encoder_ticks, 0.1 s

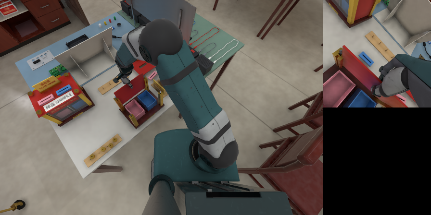R joints -41 44 97 26 -4, 456 362 1000, -28 -29 -91, 66 64 -40, 0, tips 11 42 123, 20 39 67, 6 42 64. Torso joints 788. Base. Head 0 66. Camera 0 173 1717, 41 0 -91, 0 -100 0
1581,2553,3146,2342,2007,0,11,42,123,20,39,67,6,42,64,788,0,0,2048,2047,2798

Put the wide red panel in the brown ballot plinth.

1583,2601,3138,2298,2005,0,11,56,119,20,37,66,6,40,63,789,0,0,2048,2047,2798
